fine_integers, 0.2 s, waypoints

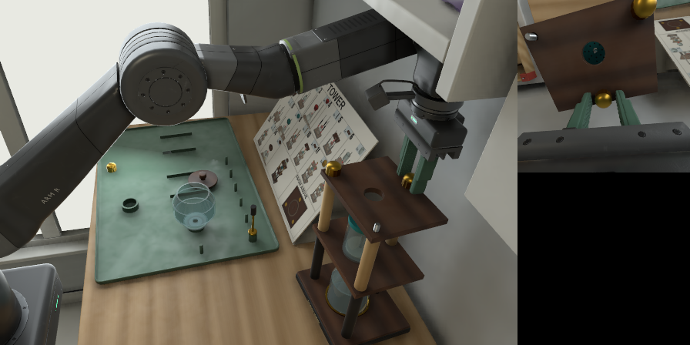R 780 -40 310, 0 -1 -100, 3 100 -1, 35. Base. Camera 416 -498 734, 19 76 -62, 97 -22 3
78007,-4021,31018,505,31410,-98,3513,0,0,0

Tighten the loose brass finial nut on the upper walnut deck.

77951,-4079,30962,-7362,30532,-84,3513,-6,0,-2
